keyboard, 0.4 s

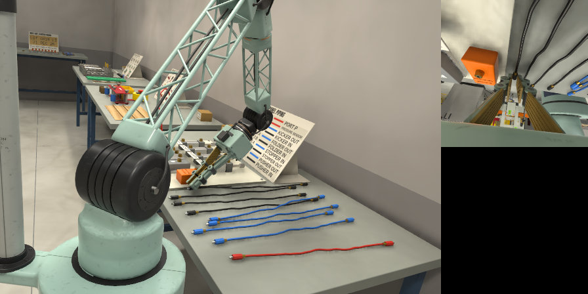R -31 490 1162, -60 72 -35, 50 0 -86, 13. Base. Camera 534, 4 29 96, 99 -13 0

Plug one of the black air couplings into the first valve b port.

> a22 r70 w15 e2 l11 x13
